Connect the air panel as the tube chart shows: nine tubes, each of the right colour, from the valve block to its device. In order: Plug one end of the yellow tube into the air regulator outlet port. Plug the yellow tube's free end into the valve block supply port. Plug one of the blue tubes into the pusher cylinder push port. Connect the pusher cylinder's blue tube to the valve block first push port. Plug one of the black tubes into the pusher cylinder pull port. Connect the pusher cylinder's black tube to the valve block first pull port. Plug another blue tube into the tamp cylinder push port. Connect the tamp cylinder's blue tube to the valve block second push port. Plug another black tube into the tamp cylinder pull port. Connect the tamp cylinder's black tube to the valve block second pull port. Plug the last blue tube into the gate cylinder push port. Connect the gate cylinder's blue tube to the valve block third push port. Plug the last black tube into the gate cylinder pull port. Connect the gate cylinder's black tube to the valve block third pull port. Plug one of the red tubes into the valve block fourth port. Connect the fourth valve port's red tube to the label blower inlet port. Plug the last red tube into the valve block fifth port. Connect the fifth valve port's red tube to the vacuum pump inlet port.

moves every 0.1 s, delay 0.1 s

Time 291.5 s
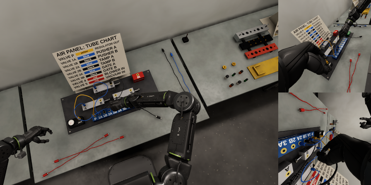C570 R455767332452570552426499432004t516527604i516549606m506538553r491536547l481535543e547689305 L387725275540591489473500404014t512479605i513442605m506463563r491466556l482467550e354706187

R463542513500499500500
R470548507
R473541507t500514495
R473529510
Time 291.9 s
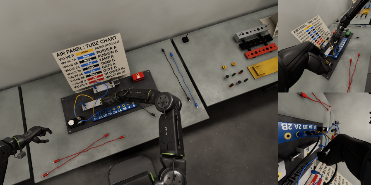C570 R441777339450571550429501429004t515527604i513549605m506538553r491536547l481535543e529699307 L387725275540591489473500404014t512479605i513442605m506463563r491466556l482467550e354706187

R475517511
R479509510
R487504506
hold
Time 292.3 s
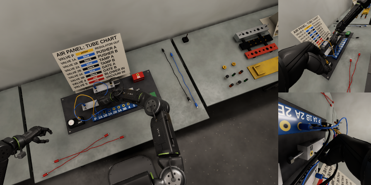C570 R432785343450571550429500429004t515527604i513549605m506538553r491536547l481535543e516708305 L387725275540591489473500404014t512479605i513442605m506463563r491466556l482467550e354706187

Rt500509497i502490496r500500499
Rt498506499i501493498
Rm500500501r500500501l501500501
R501500499
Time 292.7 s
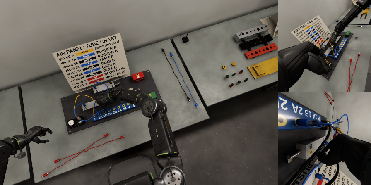C570 R431786344450571550429500430005t515526604i513549605m506538553r491536547l481535543e516708304 L387725275540591489473500404014t512479605i513442605m506463563r491466556l482467550e354706187

Rt499507498i501492498
hold
hold
hold
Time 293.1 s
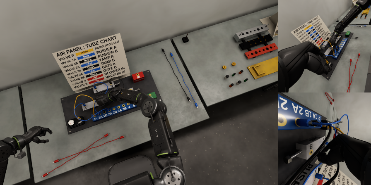C570 R431786344450571550429500430005t514526605i513549606m506538554r491536548l482535544e516709304 L387725275541591489473500404014t512479605i513442605m506463563r491466556l482467550e354706187

hold
R502502498
R503504497
R503504497
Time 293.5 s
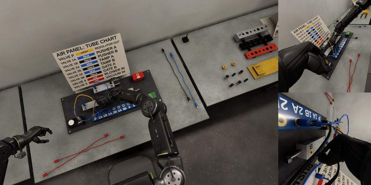C570 R431786344450571550429500430005t514526605i513549606m506538554r491536548l482535544e516709304 L387725275541591489473500404014t512479605i513442605m506463563r491466556l482467550e354706187

hold
hold
R501500499
hold
hold
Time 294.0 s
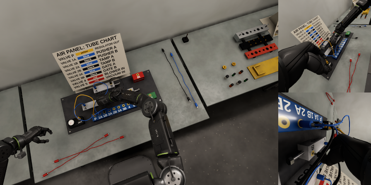C570 R431787343450571551429500430005t514526605i513549606m506538554r491536548l482535544e516710304 L387725275541591489473500404014t512479605i513442605m506463563r491466556l482467550e354706187

hold
hold
hold
hold
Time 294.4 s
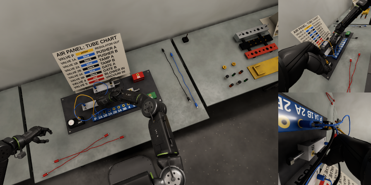C570 R431787343450571550429500430005t514526605i513549606m506538554r491536548l482535544e516710304 L387725275541591489473500404014t512479605i513442605m506463563r491466556l482467550e354706187

hold
hold
hold
hold
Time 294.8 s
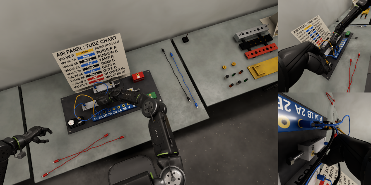C570 R431787343450571550429500430005t514526605i513549606m506538554r491536548l482535544e516710304 L387725275541591489473500404014t512479605i513442605m506463563r491466556l482467550e354706187

hold
hold
hold
hold
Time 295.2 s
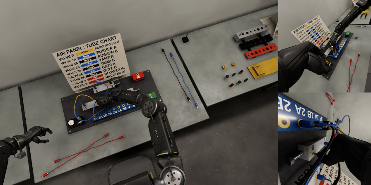C570 R431787343450571550429500430005t514526605i513549606m506538554r491536548l482535544e516710304 L387725275541591489473500404014t512479605i513442605m506463563r491466556l482467550e354706187

hold
hold
hold
hold
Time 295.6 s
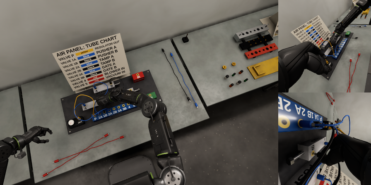C570 R431787343450571550429500430005t514526605i513549606m506538554r491536548l482535544e516710304 L387725275541591489473500404014t512479605i513442605m506463563r491466556l482467550e354706187

hold
R501497500497500498500
R500496501494500496500e489498498
R500498502494500496500
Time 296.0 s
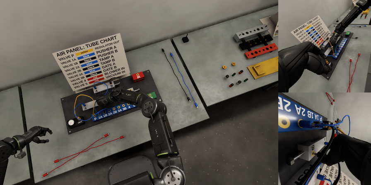C570 R431787343451572549429500430005t514526605i513549606m506538554r491536548l482535544e515709304 L387725275541591489473500404014t512479605i513442605m506463563r491466556l482467550e354706187

R500502500
R502505500
R502505499
R502504499e500509498
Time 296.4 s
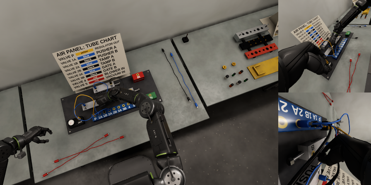C570 R431788344453575546429499430005t514526605i513549606m506538554r491536548l482535544e513710304 L387725275541591489473500404014t512479605i513442605m506463563r491466556l482467550e354705187

R501503499e499509498
Re500508498
hold
R502501499
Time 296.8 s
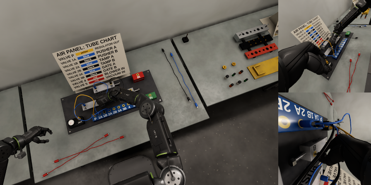C570 R431789344453575546429499430005t514526605i513549606m506538554r491536548l482535544e513712303 L387725275541591489473500404014t512479605i513442605m506463563r491466556l482467550e354705187

hold
hold
Rt500509498i502490497r500499500
Rt500512497i502488496
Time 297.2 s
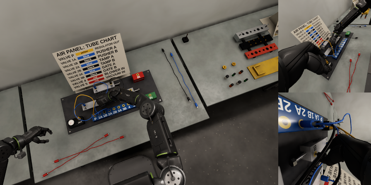C570 R431789344453575546429499430005t513526605i513549606m506538554r491536548l482535544e513713303 L387725275541591489473500404014t512479605i513442605m506463563r491466556l482467550e354705187

R501501500t501513496i503486495r500500499l500500499
R502503500t501515495i503484494m500500499
Rt501516494i503483493
R502503500t501516495e499508498
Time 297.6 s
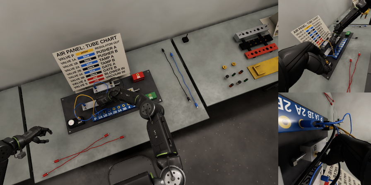C570 R431790344453575546429499430003t513528604i515549606m506538553r491536548l482535543e513713303 L387725275541591489473500404014t512479605i513442605m506463563r491466556l482467550e354705187

hold
R502502500
hold
hold
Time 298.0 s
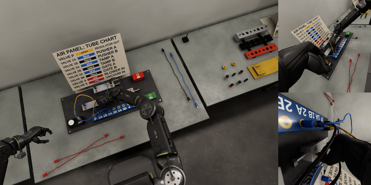C570 R431790344453575546429499430003t511528604i516549606m506538553r491536547l482535543e514714303 L387725275541591489473500404014t512479605i513442605m506463563r491466556l482467550e354705187

hold
hold
hold
R501499500
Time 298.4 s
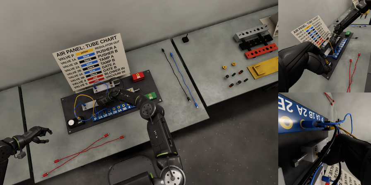C570 R431790344453575546429499430003t511528604i516549606m506538553r491536547l482535543e514714303 L387725275541591489473500404014t512479605i513442605m506463563r491466556l482467550e354706187

Rt503515495
R501499499t502510496i500488495m500500502r500500501l500500501
R502499499t501501499i498498498m499499506r500499504l501499505
Rt501495500i498506499r500498507l500499504
Rt501495500i498508500m500500505l501499506
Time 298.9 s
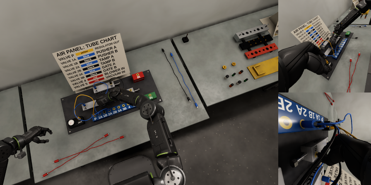C570 R431790344453575546429499430004t511527604i515550606m506537555r492536549l482534544e514714303 L387725275541591489473500404014t512479605i513442605m506463563r491466556l482467550e354705187

Rt501495500i498508500m500500502
Rt501497500i499504500m500500502r500500502l501499502
Rt500499500m500500502l500500501
R501498499i500499500
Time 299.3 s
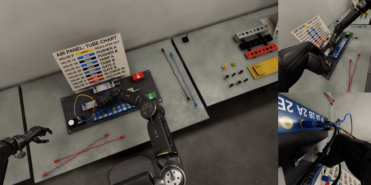C570 R431790344453575546429499430013t513521604i512558605m505537560r492534555l482533550e514714303 L387725275541591489473500404014t512479605i513442605m506463563r491466556l482467550e354705187

R501494499m500500502
R501489499
R501485499
R501484500
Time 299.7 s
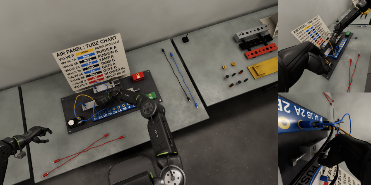C570 R431788344453575546429499430013t513521604i513557605m505537562r492534555l482533550e515712303 L387725275541591489473500404014t512479605i513442605m506463563r491466556l482467550e354705187

R502488500
hold
hold
R501499499
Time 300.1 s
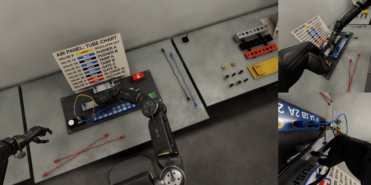C570 R431785344453575546429499430013t513521604i513557605m505537562r492534555l482533550e516709304 L387725275541591489473500404014t512479605i513442605m506463563r491466556l482467550e354705187

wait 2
R500499500t500501500i500499500
Rt501507499i501494499m500500499r500500499l500500499
R500499500t500502500i500498500m500500501r500500501l500499500
Rt500504500i500496500
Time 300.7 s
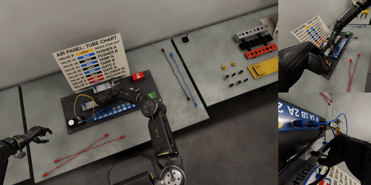C570 R430785344453575546429499430008t513524604i513554605m505537562r492534555l482533550e515710304 L387725275541591489473500404014t512479605i513442605m506463563r491466556l482467550e354705187

Rt500502501i500497501m500500501r500500501
hold
Rt500504500i501495500
Rt500505500i501494500l500501500
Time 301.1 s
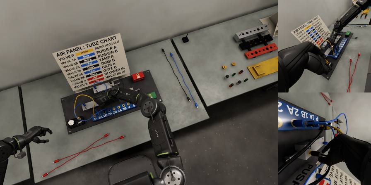C570 R430785344453575546429499430004t513527605i513551606m505536563r492534556l482532550e515710304 L387725275541591489473500404014t512479605i513442605m506463563r491466556l482467550e354705187

Rt500505500i501494500
Rt499505500i500494500
Rt500505500i501494499
Rt500506499i501493498
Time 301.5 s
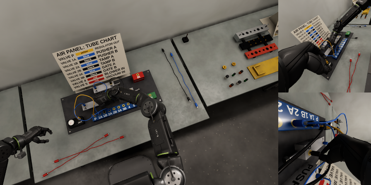C570 R430785344453575546429499430000t513531605i514546606m505536563r492534556l482533550e515710304 L387725275541591489473500404014t512479605i513442605m506463563r491466556l482467550e354705187

Rt500507499
Ri500495499
Rt501513495i502486494m500500498r500500498l501500499
Rt502522490i504476489m500500497l501500498
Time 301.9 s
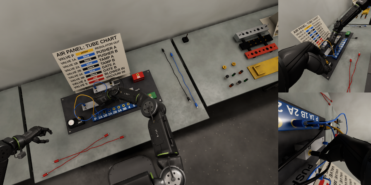C570 R430785344453575546429499430000t513533605i514545606m505536563r492534556l482533550e515710304 L387725275541591489473500404014t512479605i513442605m506463563r491466556l482467550e354705187

Rt503527486i506472485r500500497
R501500500m500500497l501500498
R501502500m500500497r500500498l500500498
R502504500t503526487r500500498
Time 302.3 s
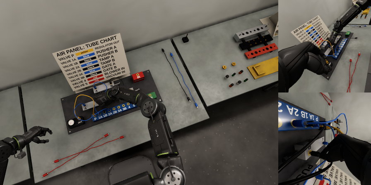C570 R430785344453575546429499430000t513535605i514542605m505537559r492534553l483533548e515710304 L387725275541591489473500404014t512479605i513442605m506463563r491466556l482467550e354705187

R502505500m500500497r500500498l500500498
R503506500r500500498
R503507501m500500497r500500498l500501498
R503507501r500500498
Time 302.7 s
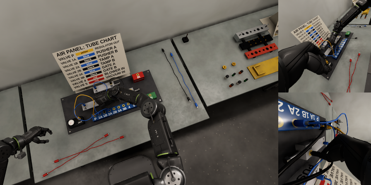C570 R430786344453575546429499430000t513535605i514542605m505537556r492534551l482533546e515711304 L387725275541591489473500404014t512479605i513442605m506463563r491466556l482467550e354705187

R502508501m500500498r500500498l500501498
R502508500m500501498r500501498
R502509500l500501498
R502509500
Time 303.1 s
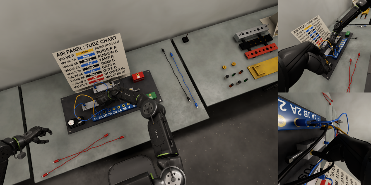C570 R431787344453575546429499430000t513535605i514542605m505537553r492534548l482534544e514712303 L387725275541591489473500404014t512479605i513442605m506463563r491466556l482467550e354706187

Rr500501499
hold
hold
Rr499501499
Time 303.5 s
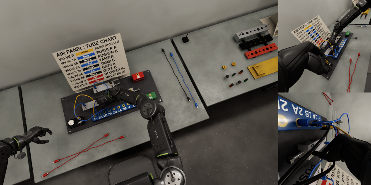C570 R431787344453575546429499430000t513535605i514543605m505538553r492535547l482535543e514713303 L387725275541591489473500404014t512479605i513442605m506463563r491466556l482467550e354706187

R501504500
R501501499
R500497499
R500494498
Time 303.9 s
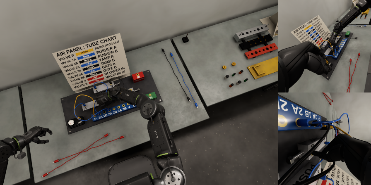C570 R431787344453575546429499430000t513535605i514542605m505538553r491536547l482535542e514712303 L387725275541591489473500404014t512479605i513442605m506463563r491466556l482467550e354706187

R500493498t503523489i505477488m500500501r500500501l500500501
Rt501510495i502491495m500499504r500499503l501499503
Rt500494499i499508500m500499507r501498507l501498505
Rt500488500i499513500m500501506r500499504l501498506
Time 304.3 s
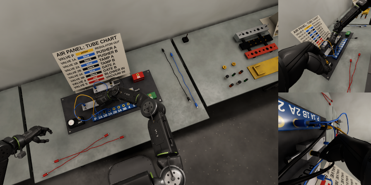C570 R430786344453576546429499430000t513535605i514543605m505537554r491536548l482535543e515711304 L387725276541591489473500404014t512479605i513442605m506463563r491466556l482467550e354706187

Rt499487500i498513499m500500505
Rm500500502r500500502l500500503
Rt499496500i499503500
R501500500t500500501m500500501l500500501
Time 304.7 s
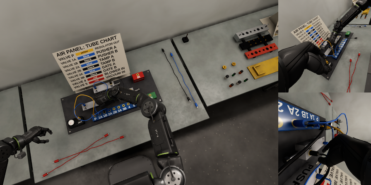C570 R430785344453575546429499430012t513523604i513556605m505537561r492534553l482533549e515710304 L387725275540591489473500404014t512479605i513442605m506463563r491466556l482467550e354705187

Rt501508499i501496500r500500501
Rt501517495i502487496m500500499r500500499l500500498
Rt502522493i503482494m500500497r500500498
Rt499494501i499503501m500500501r500500501l501500500
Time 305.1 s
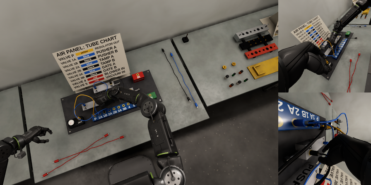C570 R430785344453575546429499430003t513529603i513552604m505537561r492534554l482533550e515710304 L387725275541591489473500404014t512479605i513442605m506463563r491466556l482467550e354705187

Rt499488503i499509503l500500501
Rt499486503i498511503m500500502r500500502
Rt500493501i500505501m500500501r500500501l500500501
Rt500499500i500501500
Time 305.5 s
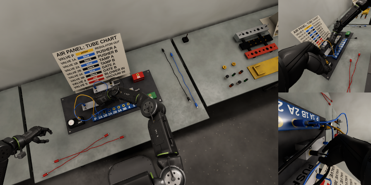C570 R430785344453575546429499430012t512522605i513556606m506537562r492534555l482533550e515710304 L387725275541591489473500404014t512479605i513442605m506463563r491466556l482467550e354705187

Rt500500499
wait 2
R502498500t500500501
Rt500500501
R503498500
